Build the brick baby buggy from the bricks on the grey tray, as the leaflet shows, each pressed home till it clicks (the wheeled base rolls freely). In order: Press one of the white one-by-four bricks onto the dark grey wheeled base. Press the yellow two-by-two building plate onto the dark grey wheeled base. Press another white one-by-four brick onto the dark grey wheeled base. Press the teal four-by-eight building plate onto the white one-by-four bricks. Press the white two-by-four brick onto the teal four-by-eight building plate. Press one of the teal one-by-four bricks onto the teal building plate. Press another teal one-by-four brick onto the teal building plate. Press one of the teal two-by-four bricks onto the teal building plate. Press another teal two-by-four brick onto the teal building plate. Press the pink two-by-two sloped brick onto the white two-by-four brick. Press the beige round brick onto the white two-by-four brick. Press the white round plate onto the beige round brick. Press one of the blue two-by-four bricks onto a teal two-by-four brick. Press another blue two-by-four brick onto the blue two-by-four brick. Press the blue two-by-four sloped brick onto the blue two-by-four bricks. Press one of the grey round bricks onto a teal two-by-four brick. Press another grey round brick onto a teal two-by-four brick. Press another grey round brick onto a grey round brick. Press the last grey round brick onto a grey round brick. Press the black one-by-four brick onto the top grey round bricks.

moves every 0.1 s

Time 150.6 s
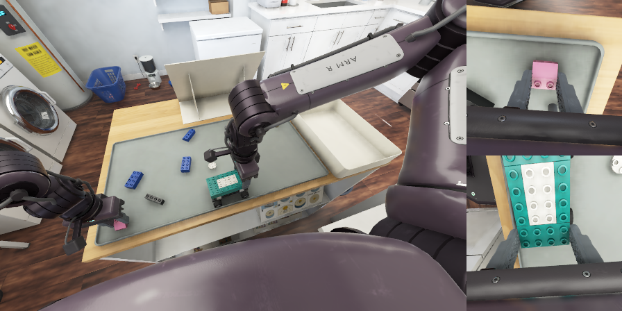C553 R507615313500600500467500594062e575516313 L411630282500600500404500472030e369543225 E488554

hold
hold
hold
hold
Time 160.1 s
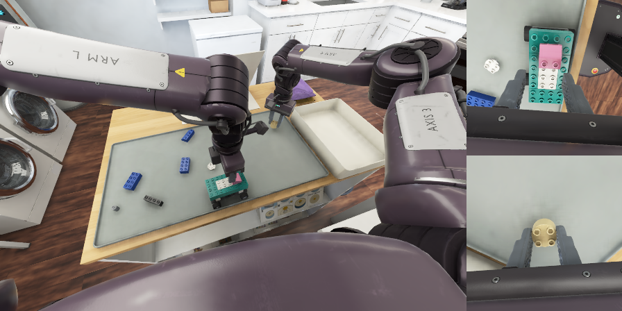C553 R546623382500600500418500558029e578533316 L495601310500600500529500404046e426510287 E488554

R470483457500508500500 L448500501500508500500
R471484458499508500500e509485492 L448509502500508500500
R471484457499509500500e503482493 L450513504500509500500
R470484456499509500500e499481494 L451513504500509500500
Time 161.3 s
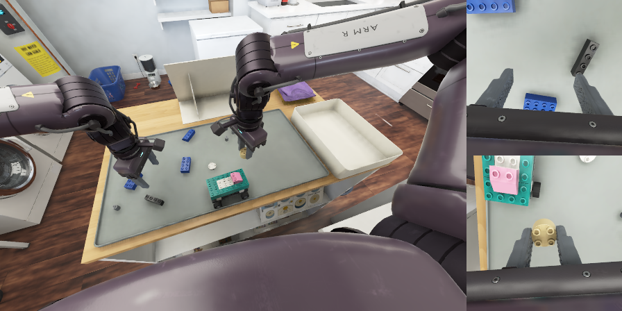C553 R509602326500600501446500584030e578511308 L429616316500600500491500400078e386519262 E488554

R473487455499509500500e480489499 L450511502501509500500e482518483
R475492460499509500500e478495503 L457510501501506501500e486518487
R478501468499508500500e478500506 L467508501
R485508479499508501500e483504507 L481504501
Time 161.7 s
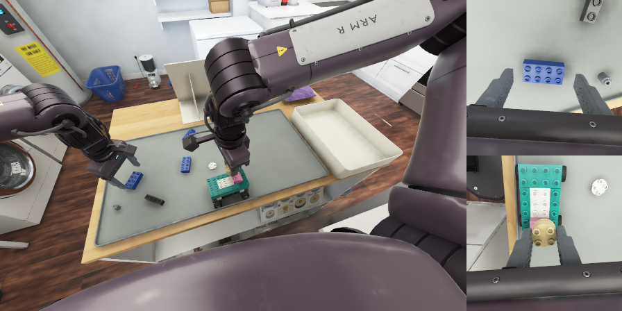C553 R498599309501600500458500591030e569507309 L410621317501600500482500402078e380525255 E488554

R494513490500509501500 L494501500
R499512496500506501500
R500508499 L502499499
R500504499500501500500
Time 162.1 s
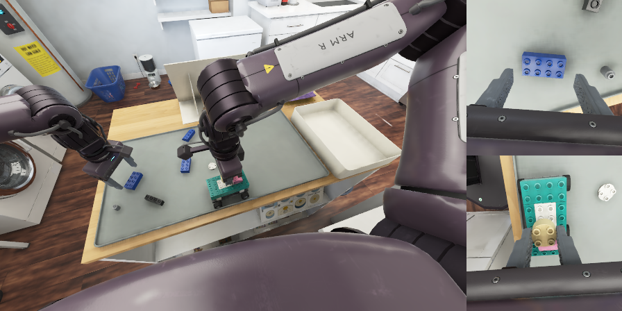C553 R495604306500600500466500594030e566510311 L408621317500600500482500402078e379525254 E488554

hold
hold
hold
hold
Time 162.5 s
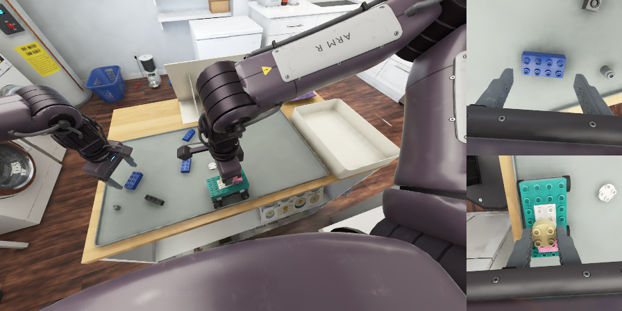C553 R495604306500600500467500594029e566510311 L408621317500600500482500402078e379525254 E488554

hold
R502499500
R503499501 L503499500
hold
R502500500
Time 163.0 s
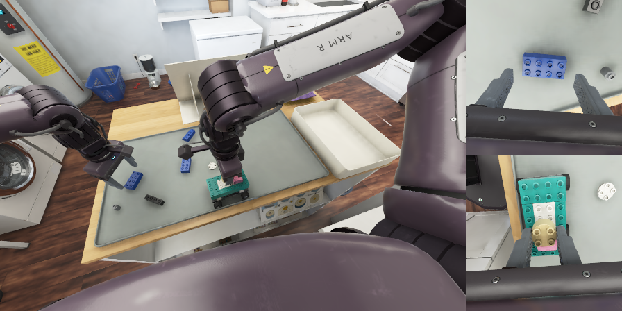C553 R496604307500600500467500594030e566510311 L408621318500600500482500402078e379525254 E488554

hold
hold
R500500499 L501509499e500508506
R499501499 L501519500e498515507
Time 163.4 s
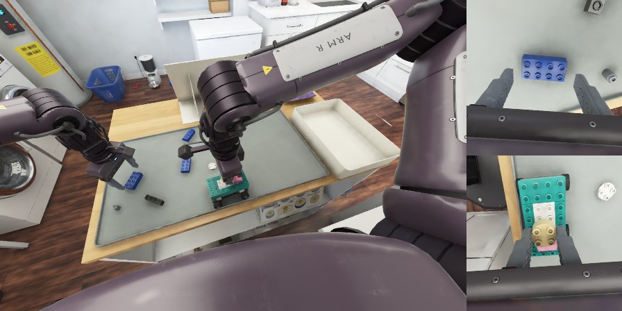C553 R495604307500600500467500594030e566510311 L408624318500600500482500402078e379527255 E488554

R500506500 L501519500e499514507
R501510500 L501514499
R503510500 L502507499
R505508500
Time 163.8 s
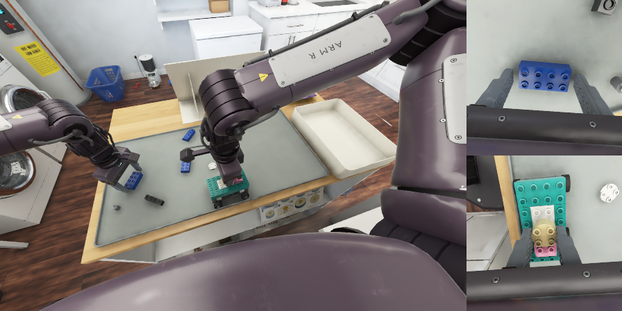C553 R496608307500600500467500594029e565512312 L408630318500600500482500402078e379530256 E488554

R504507501
R503506500 L501499499
R502504500
hold
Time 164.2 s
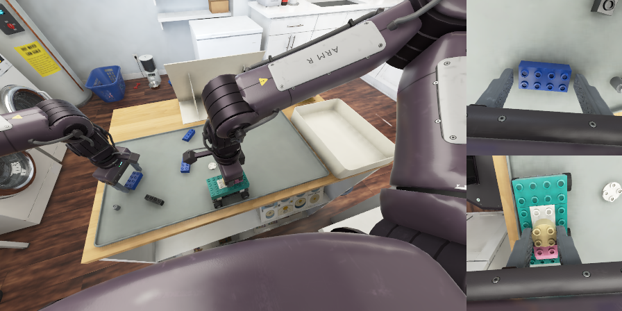C553 R496610308500600500466500594030e566513313 L408630318500600500482500402078e378531256 E488554

hold
hold
R502505500 L501499500500500500460
R502509500501499500500 L501499500500500500460
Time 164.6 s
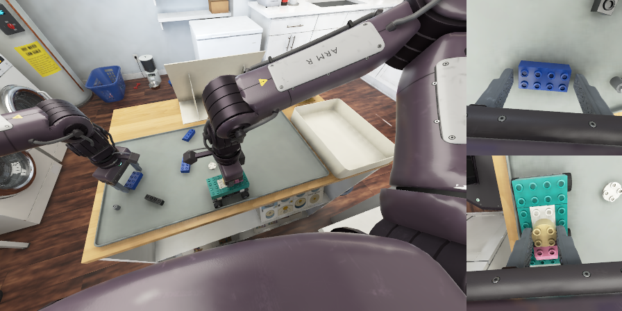C553 R496611308500600500466500594029e565513313 L408630318500600500482500402078e378531257 E488554

R501510500 L501499500500500500460
R502510500500500500500
R502511500 L501500500500500500460
R503510500 L501500500499500500460
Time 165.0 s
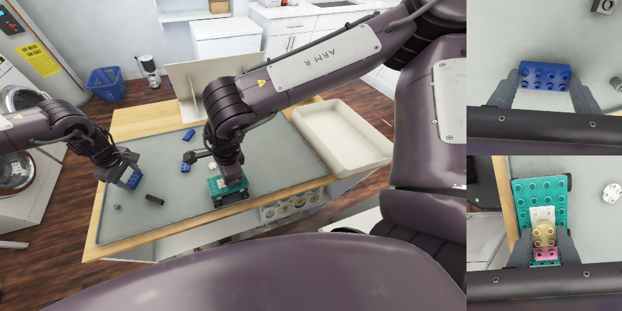C553 R496611309500600500466500594029e565514314 L408630319500600501482501402062e378531257 E488554

R503507500 L501500500499500500490
R502504500 L501500500500500500490
R502503500 L501500500500500500490
hold
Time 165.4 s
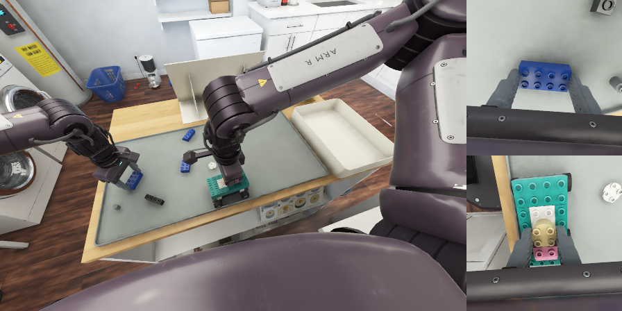C553 R496611308500600500466500594029e565514314 L408629318500600500482500402062e378531257 E488554

hold
hold
hold
R501503499500500500516
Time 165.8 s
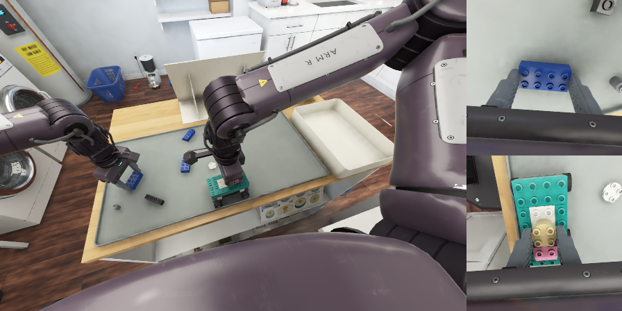C553 R496611308500600500466500594029e566514314 L408629318500600500482500402062e378531257 E488554

hold
hold
hold
hold
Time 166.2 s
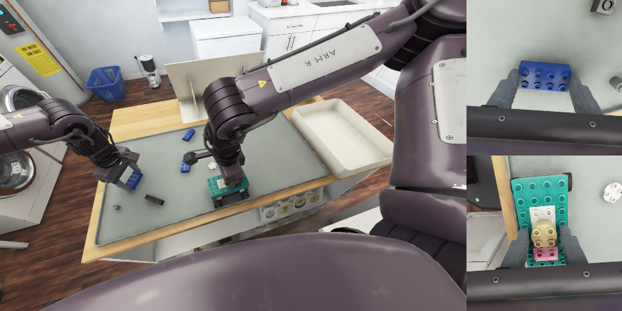C553 R496612308500600500466500594045e565514314 L408629318500600500482500402062e378530257 E488554

hold
R501497499500501500500
R501487499500507500500e502492496
R499477502500513500484
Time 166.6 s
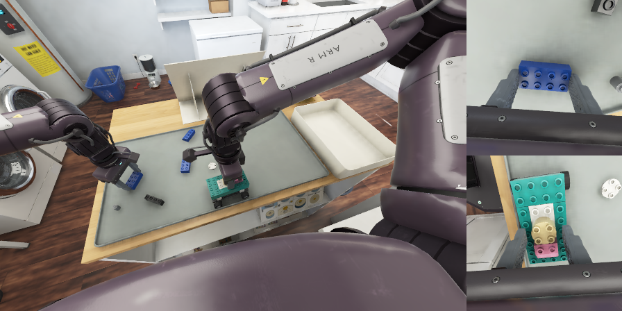C553 R496608308500600500473500596045e566513313 L408629318500600500482500402062e378531256 E488554

R493475513501516500500
R486480524500516500500
R481493530500516500500
R479507532500516500500
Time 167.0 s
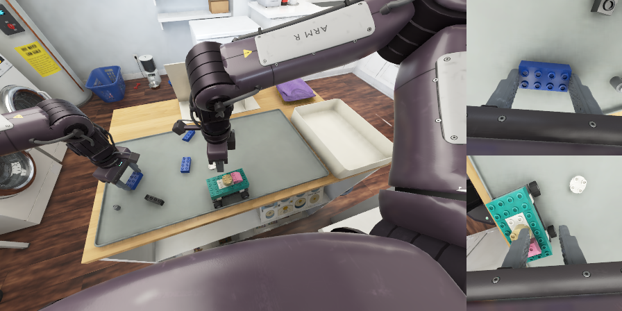C553 R489603319500600500497500600030e562511312 L408630318500600500482500402062e378531257 E488554

R480517532501516500500
R482522530501515501500e475515508
R485529524501515501500e478518508
R489533518501516501500e481522509
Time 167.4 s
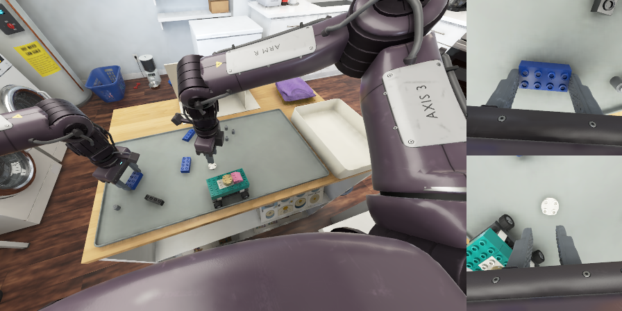C553 R482614331500600500521500598029e552517316 L408629318500600500482500402062e379530256 E488554

R494530510500516500500 L501500499
R498522504500514500500
R500511501501508501500
R501503500
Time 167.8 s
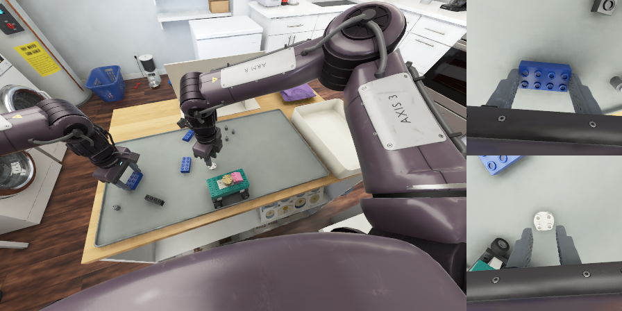C553 R480622333500600500537500593029e548524318 L408629318500600500482500402062e379530256 E488554

hold
R501500499500500500500
hold
hold
R501503499
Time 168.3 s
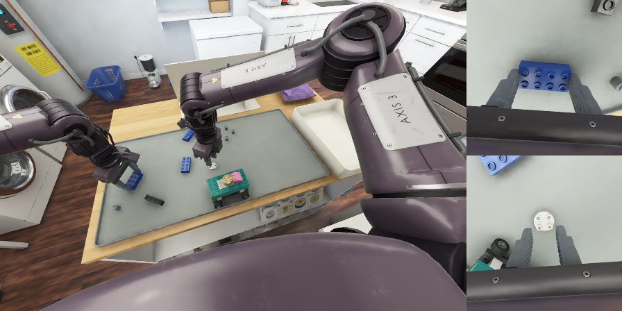C553 R480622334500600500537500593029e548525319 L408629318500600500482500402062e378531256 E488554

R501507499
R500515499
R500519500
R501515500
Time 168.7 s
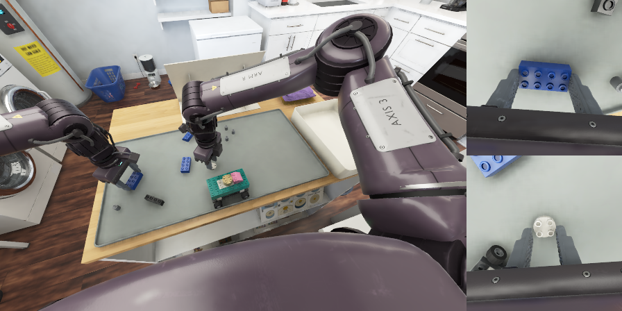C553 R480628334500600500537500593029e547528320 L408629318500600500482500402062e378531256 E488554

R501507500
R501503499
R501502499
hold
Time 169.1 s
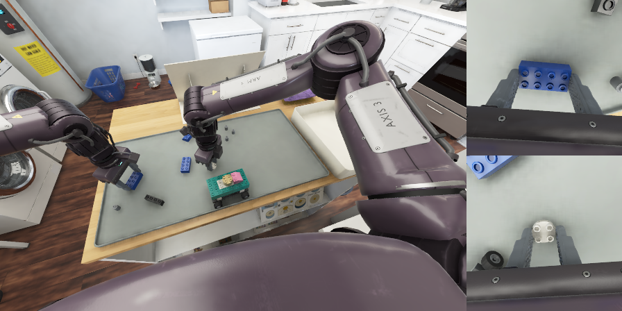C553 R480630334500600500537500593029e547530320 L408629318500600500482500402062e378531256 E488554

hold
R501500499500500500470
hold
hold
hold
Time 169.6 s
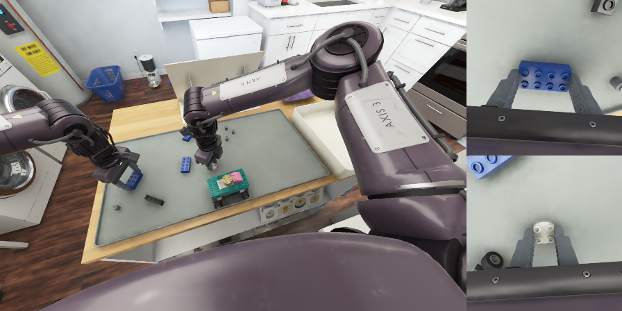C553 R480631334500600500537500593025e547530320 L408629318500600500482500402062e378531256 E488554

hold
hold
R502486498
R503472496500499500500e505482495
R505460492500493500500
